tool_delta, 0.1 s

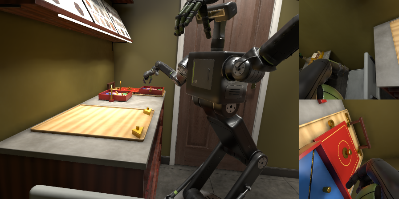R -12 232 1802, 1 86 51, -100 -2 4, 13, tips 15 27 124, 16 67 125, 7 44 71, -10 40 64, -22 39 59. L 136 -81 634, 0 100 0, 93 0 38, 96, tips 15 12 123, 21 -106 124, 4 -106 125, -13 -107 122, -28 -104 102. Base. Camera 1196, 1 22 98, 100 -4 0

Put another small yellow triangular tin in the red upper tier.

R533515483491505484501t500500500i500499500m500500502r500500502l500500500 L500500500500500500500 B500500500
